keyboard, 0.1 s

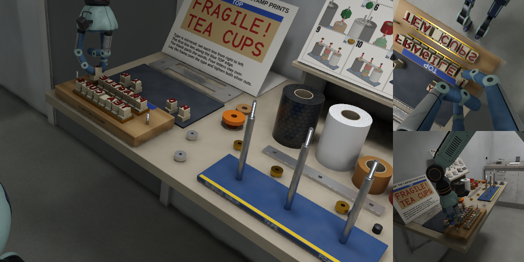R -185 509 993, 6 96 -26, -76 21 62, 27, tips 0 28 102, 15 9 147, -16 9 147. Base. Camera 589, 6 56 83, 99 -11 0

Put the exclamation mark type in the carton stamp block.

> d1 f1 k1 x15
